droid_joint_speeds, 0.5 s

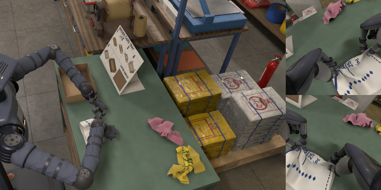R joints 75 40 -87 106 58 -62 73, 530 -71 873, -21 27 -94, 98 8 -20, 0, tips 17 34 125, 23 50 126, 7 48 126, -10 43 56, -22 42 51. L joints 87 37 -103 105 62 -53 80, 531 57 873, -22 -27 -94, -98 9 20, 0, tips 16 -33 125, 24 -49 125, 5 -48 126, -10 -43 56, -22 -42 51. Torso joints 667. Base. Camera 226 -1037 2270, 33 62 -72, 93 -36 11

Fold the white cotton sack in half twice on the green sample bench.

[0.02, -0.09, -0.02, -0.25, 0.04, 0.11, -0.14, 1.00, 0.000, 0.000, 0.000, 0.000, 0.000, 0.000, 0.000, 0.000, 0.000, 0.000, 0.000, 0.000, 0.000, 0.000, 0.000, -0.03, -0.09, 0.02, -0.26, 0.06, 0.09, -0.18, 1.00, 0.000, 0.000, 0.000, 0.000, 0.000, 0.000, 0.000, 0.000, 0.000, 0.000, 0.000, 0.000, 0.000, 0.000, 0.000, 0.003, 0.000, 0.000, 0.000]
